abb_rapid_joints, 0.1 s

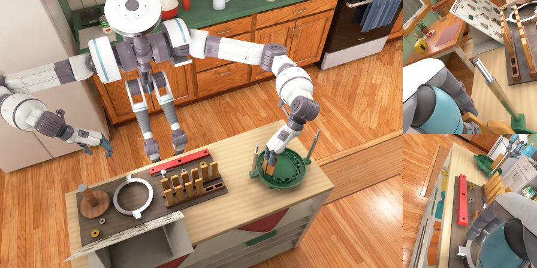R joints 69 92 -33 129 117 -64 -36, 491 -336 204, 0 0 -100, 35 94 0, 60, tips 21 18 153, 30 98 155, 6 98 154. L joints 112 56 -71 78 110 -74 -45, 822 354 206, 1 -2 -100, -43 90 -3, 7, tips 22 -44 153, 29 -72 154, 6 -71 155. Torso joints 420. Base. Camera 1389 -124 1252, -60 18 -78, 36 93 -6
T_ROB_R: MoveAbsJ [69.4,92.4,-32.6,128.5,117.1,-64.3,-35.6], vmax, fine, tool0;
T_ROB_R: g_MoveTo 59.9;
T_ROB_R: Set_thumb [21.3,17.9,153.1];
T_ROB_R: Set_index [29.7,98.1,154.7];
T_ROB_R: Set_middle [5.9,98.4,154.2];
T_ROB_L: MoveAbsJ [111.9,56.1,-71.3,77.8,110.4,-74.1,-45.4], vmax, fine, tool0;
T_ROB_L: g_MoveTo 7.0;
T_ROB_L: Set_thumb [21.8,-44.0,153.0];
T_ROB_L: Set_index [29.3,-71.9,154.0];
T_ROB_L: Set_middle [5.8,-70.9,154.5];
Set_torso [420.5];
Set_base [0.0,0.0,0.0];

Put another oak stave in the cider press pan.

T_ROB_R: Set_thumb [21.5,17.8,153.1];
T_ROB_R: Set_index [29.7,97.7,154.7];
T_ROB_R: Set_middle [5.9,98.6,154.3];
T_ROB_L: MoveAbsJ [111.5,56.2,-71.6,77.9,110.7,-73.8,-46.2], vmax, fine, tool0;
T_ROB_L: g_MoveTo 0.0;
T_ROB_L: Set_thumb [22.8,-56.1,149.6];
T_ROB_L: Set_index [29.1,-63.7,151.2];
T_ROB_L: Set_middle [6.1,-66.2,152.6];
Set_base [0.1,-0.1,0.0];
